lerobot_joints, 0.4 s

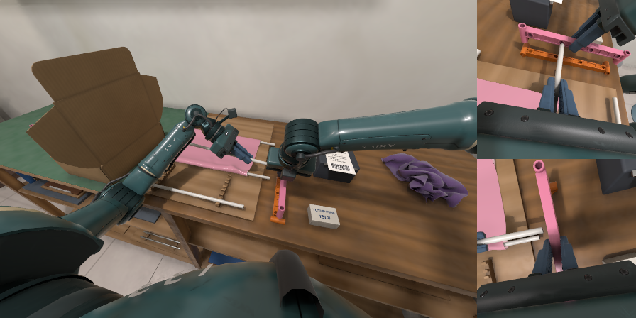R joints 107 19 -111 109 -105 71 94, 468 -27 69, 42 0 -91, 0 -100 0, 15. L joints 42 28 -26 91 -91 88 -53, 499 93 80, -1 -80 -61, -100 1 0, 9. Torso joints 256. Base. Head 15 42. Camera 110 22 431, 72 19 -67, 26 -97 0
{"right_j1.pos": 106.9, "right_j2.pos": 18.7, "right_j3.pos": -110.6, "right_j4.pos": 108.8, "right_j5.pos": -105.1, "right_j6.pos": 70.7, "right_j7.pos": 94.1, "right_grip.pos": 14, "left_j1.pos": 42.4, "left_j2.pos": 28.2, "left_j3.pos": -25.9, "left_j4.pos": 91.2, "left_j5.pos": -90.9, "left_j6.pos": 88.5, "left_j7.pos": -52.8, "left_grip.pos": 8, "t1.pos": 256.1, "forward.pos": 0.0, "left.pos": 0.0, "turn_left.pos": 0.0, "pan.pos": 15.0, "tilt.pos": 41.9}

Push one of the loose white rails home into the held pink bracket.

{"right_j1.pos": 106.9, "right_j2.pos": 18.7, "right_j3.pos": -110.6, "right_j4.pos": 108.8, "right_j5.pos": -105.1, "right_j6.pos": 70.7, "right_j7.pos": 94.1, "right_grip.pos": 0, "left_j1.pos": 42.7, "left_j2.pos": 27.6, "left_j3.pos": -26.3, "left_j4.pos": 90.1, "left_j5.pos": -91.2, "left_j6.pos": 88.2, "left_j7.pos": -53.3, "left_grip.pos": 0, "t1.pos": 256.1, "forward.pos": 0.0, "left.pos": 0.0, "turn_left.pos": 0.0, "pan.pos": 15.0, "tilt.pos": 41.9}
